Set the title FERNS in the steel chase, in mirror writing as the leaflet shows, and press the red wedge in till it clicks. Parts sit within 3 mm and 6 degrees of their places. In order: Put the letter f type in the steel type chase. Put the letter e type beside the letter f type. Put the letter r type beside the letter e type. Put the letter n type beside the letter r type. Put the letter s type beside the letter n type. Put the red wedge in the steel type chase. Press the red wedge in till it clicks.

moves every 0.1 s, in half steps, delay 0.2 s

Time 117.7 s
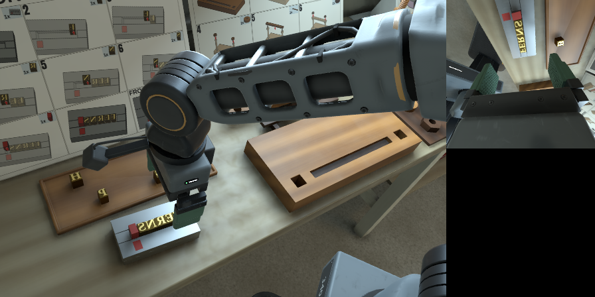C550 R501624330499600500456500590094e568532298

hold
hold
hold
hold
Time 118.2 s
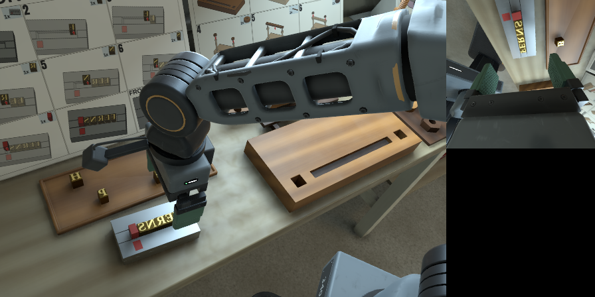C550 R501624330499600500456500590094e568532298

done
